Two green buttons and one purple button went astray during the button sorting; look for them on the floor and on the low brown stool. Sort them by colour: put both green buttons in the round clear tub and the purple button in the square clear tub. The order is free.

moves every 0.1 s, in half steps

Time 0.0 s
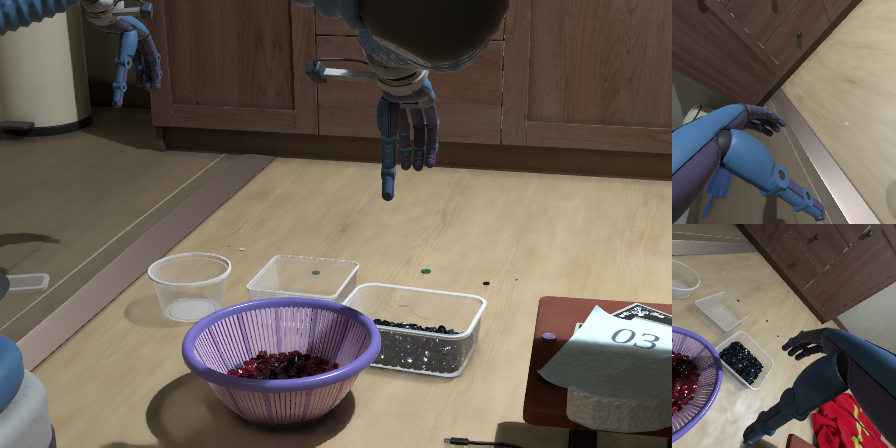C520 R520614600500600500528500596116t515473639i523611642m506611642r489611637e518530458 L412612721500600500472500404116t515527639i523389642m506389642r489388637e295582646

R500496500 L498496500
R509498487500506500500t500503501i500496500m500496500r500496500
R522502470500516500500t500506502i500493500m500493500r500493500
R533504456500528498500t500509502i500491500m500490500r500490500 L500496498
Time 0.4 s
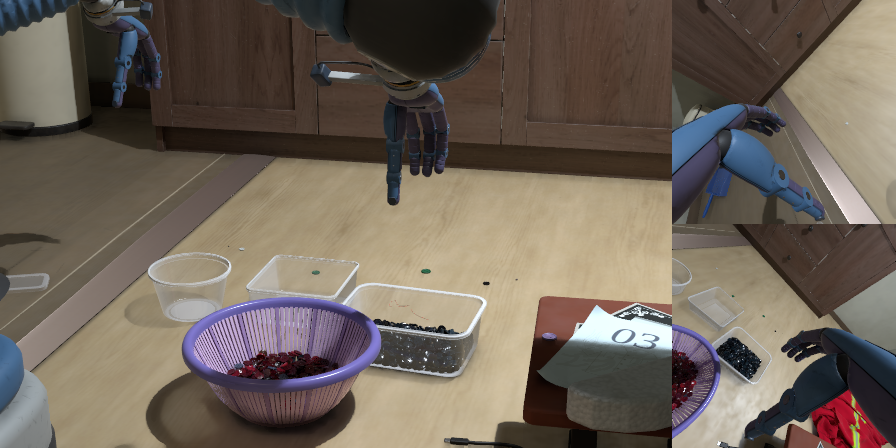C520 R523615596500600500535500594112t515478640i523605642m506605642r489606637e515532455 L412612721500600500472500404116t515527639i523389642m506389642r489388637e295582647

R538504453500534498500t500510501i500490500m500490500r500490500
R536506454500536498500t500508503i500490500m500490500r500490500
R535506458500538498500t500508501i500490500m500490500r500490500
R530506461500538498500t500511500i500490500m500490500r500490500
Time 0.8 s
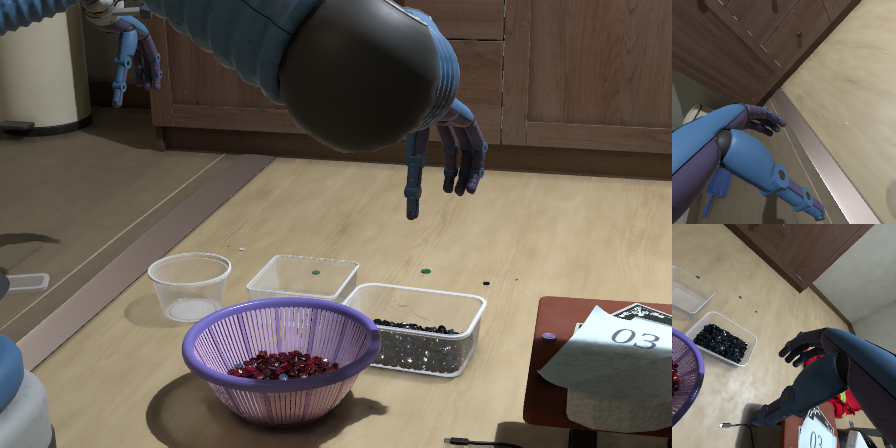C520 R530616588500600500556500583090t515488643i523593642m506593642r490594637e504543447 L412612721500600500472500404116t515527639i523389642m506389642r489388637e295582646

R530504463500538498500t500512499i500490500m500489500r500490500
R527504465500538498500t500504499i500489500m500489500r500490500e461546490 L498496500
R527504467500538498500t500503500i500489500m500489500r500489500e464542495
R527502467500538498500t500504498i500489500m500490500r500489500
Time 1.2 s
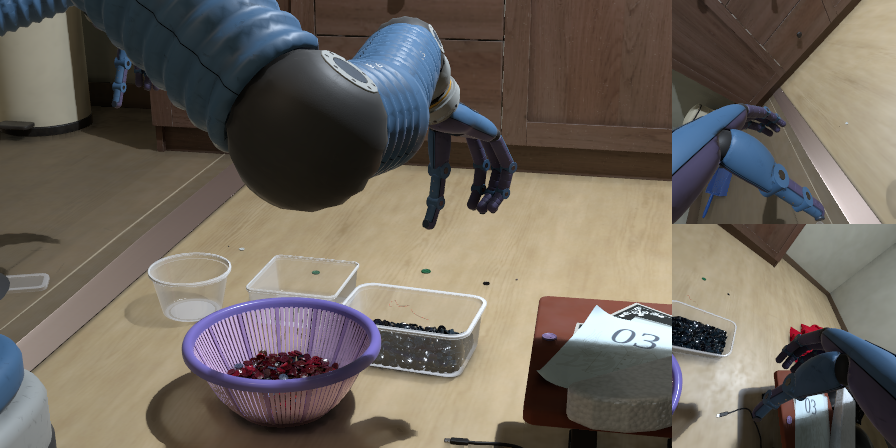C520 R537618580501600501579499561066t515496643i523577642m506577642r490578637e494553444 L412612721500600500472500404116t515527639i523389642m506389642r489388637e295582646

R525502466500538498500t500507499i500495500m500495500r500495500
R525506464498538498500t500506501i500495500m500495500r500495500
R527504467498538498500t500508501
R527504467500538498500t500509501m500497500r500497500
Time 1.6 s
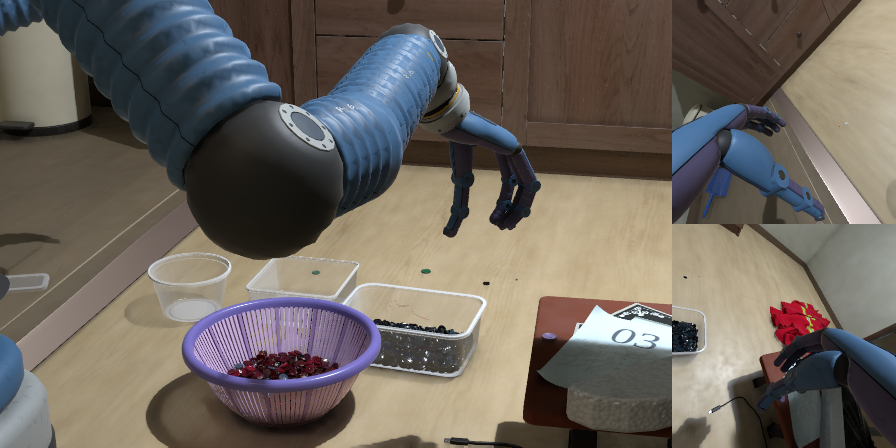C520 R542620573502600501592498540052t515504644i523571642m506571642r490572637e486563444 L412612721500600500472500404116t515527639i523389642m506389642r489388637e295582646

R527504467500538498500t500501500i500499500m500499500e478534510
R527506465498536498500t500510502i499493499m500496499
R529508465498536498500t500502500i500499500m500499500
R529512465500538498500t500503500i500502500m500501500
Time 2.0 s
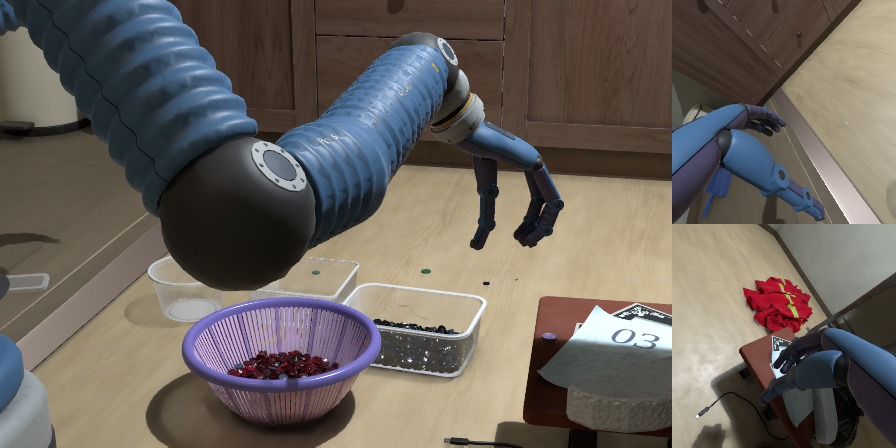C520 R548622566503600500599497513039t515513645i522566642m506568642r490571637e481570445 L412612721500600500472500404116t515527639i523389642m506389642r489388637e295582647

R530516463500538498500t500506500i500499499m500499500
R532524462500538498500t500501500i500501500m500501500e484532521
R536534460498536498500
R531540469498528500500
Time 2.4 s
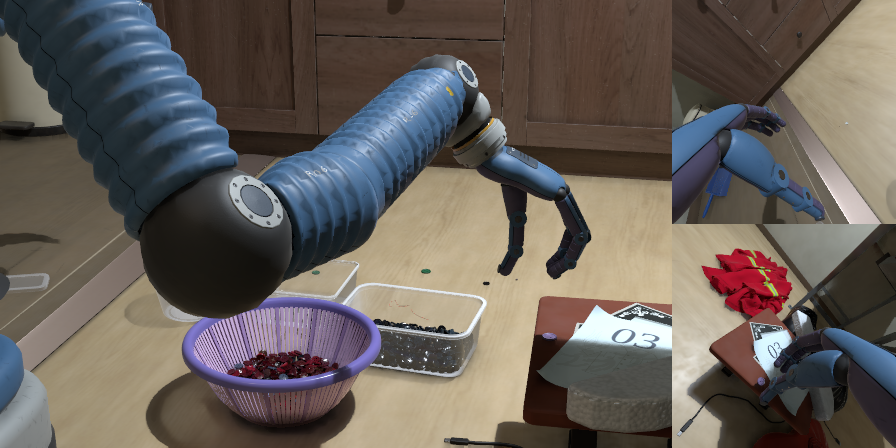C520 R556629557503600500598497483041t515513644i523569642m506570642r490571637e476577449 L412612721500600500472500404116t515527639i523389642m506389642r489388637e295582647

R520540480500516500500
R510526490500506498500
R503510496
hold
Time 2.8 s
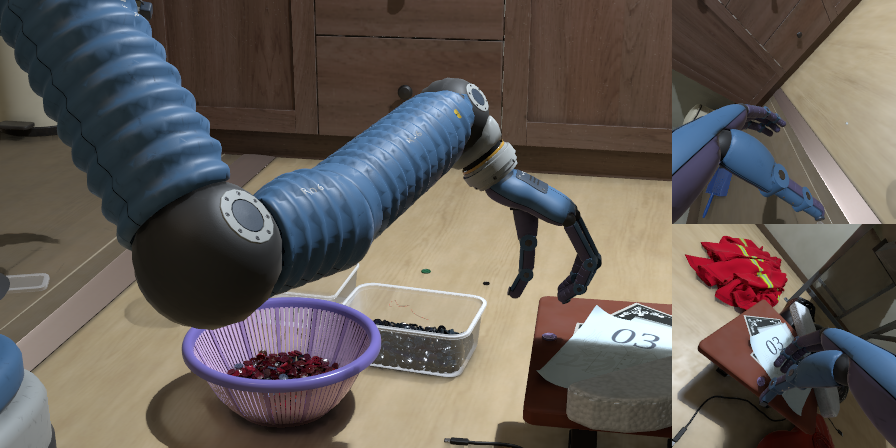C520 R559634555503600500597497478042t515513644i523569642m506570642r490571637e474580451 L412612721500600500472500404116t515527639i523389642m506389642r489388637e295582647

hold
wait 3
R498492498
hold
hold
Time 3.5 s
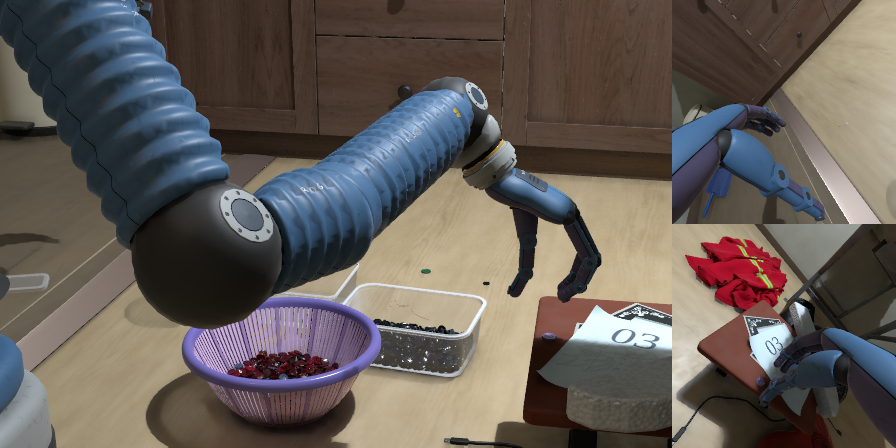C520 R558634555504600500597496478042t515513644i523569642m506570642r490571637e474580451 L412612721500600500472500404116t515527639i523389642m506389642r489388637e295582647

hold
R500510500
R500526500e498506508
R498538500e496508509
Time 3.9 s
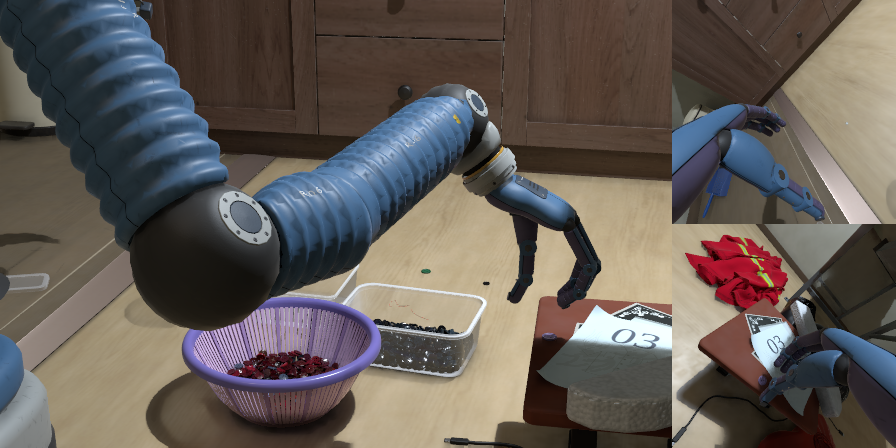C520 R558637555504600499597496478042t515513644i523569642m506570642r490571637e473580451 L412612721500600500472500404116t515527639i523389642m506389642r489388637e295582647

R498540498e494510509
R498534498
R500522498
R500508500
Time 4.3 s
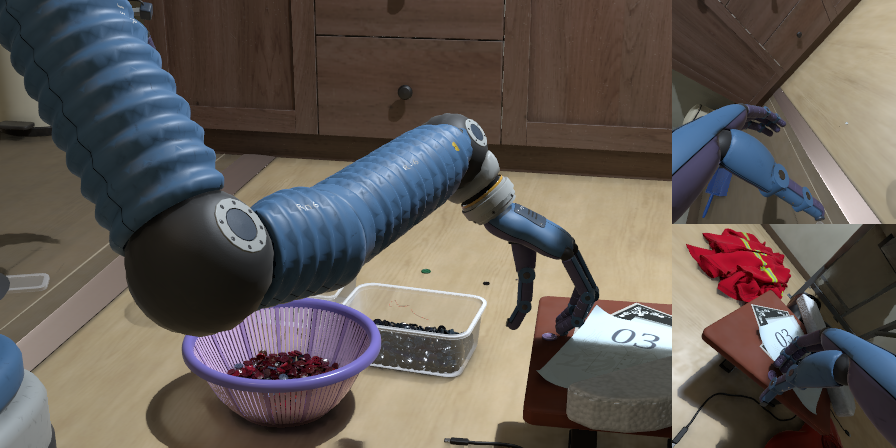C520 R558645555504600499598496478042t515513644i523569642m506570642r490571637e472582452 L412612721500600500472500404116t515527639i523389642m506389642r489388637e295582647

hold
R500496500
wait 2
R498496498
hold
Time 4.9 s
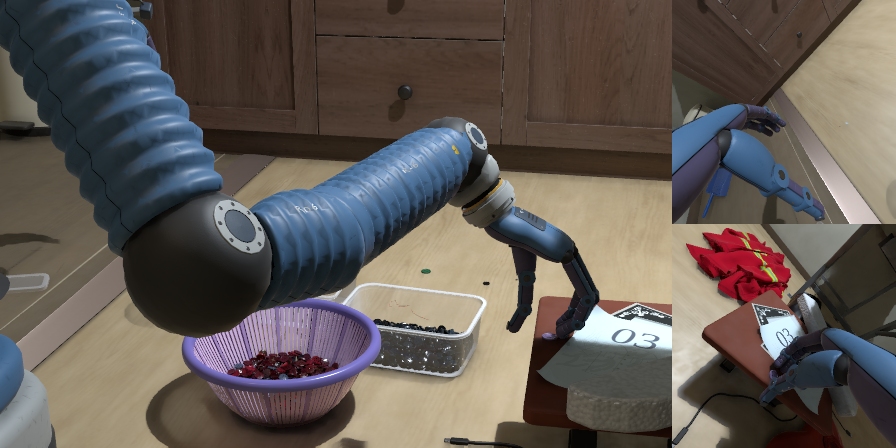C520 R558645555504600500597496478042t515513644i523569642m506570642r490571637e472582452 L412612721500600500472500404116t515527639i523389642m506389642r489388637e295582647

R498498498
hold
R498500500
hold
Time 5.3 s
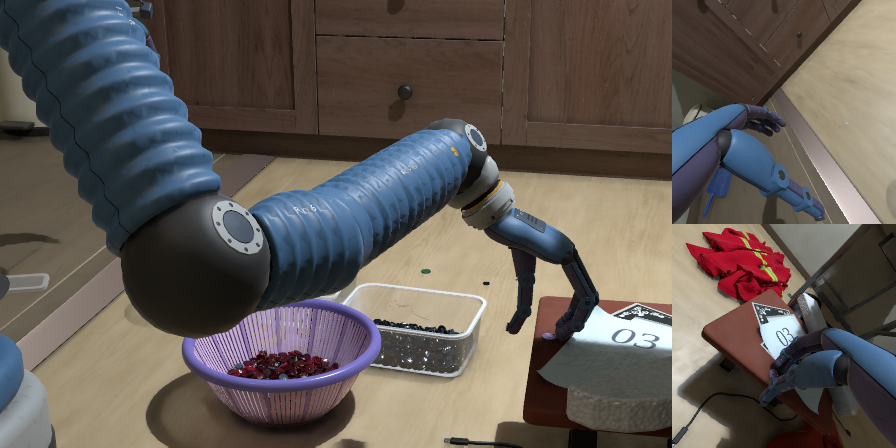C520 R558646554504600500597496478042t515513644i523569642m506570642r490571637e471582452 L412612721500600500472500404116t515527639i523389642m506389642r489388637e295582647

R500498500
R500498500
hold
R498498498
